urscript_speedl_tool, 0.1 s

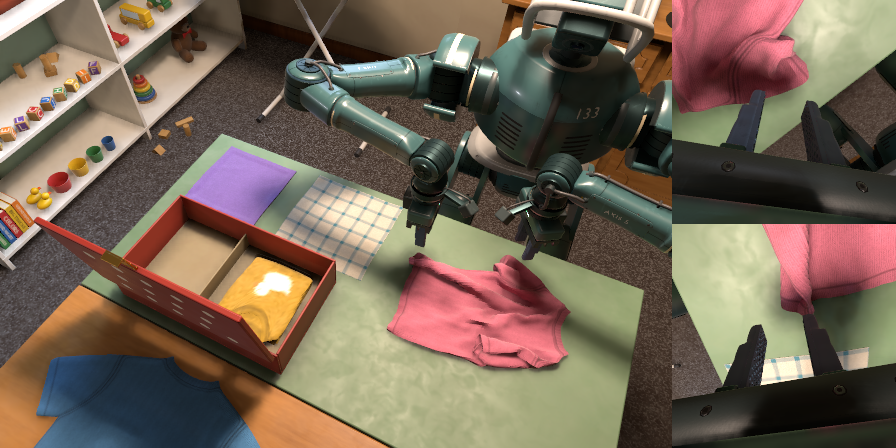R 172 857 634, 5 100 -2, -41 0 -91, 36. L 374 860 602, 0 100 0, -9 0 100, 36. Base. Camera 946, -1 79 61, 100 1 0

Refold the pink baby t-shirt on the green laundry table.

speedl(in_tool([0.018, 0.009, 0.012, 0.00, 0.00, 0.00]), a=5) # right
rq_move(172) # right
speedl(in_tool([0.012, 0.043, 0.029, 0.00, 0.02, -0.15]), a=5) # left
rq_move(171) # left
set_base([0.000, 0.000, 0.00])
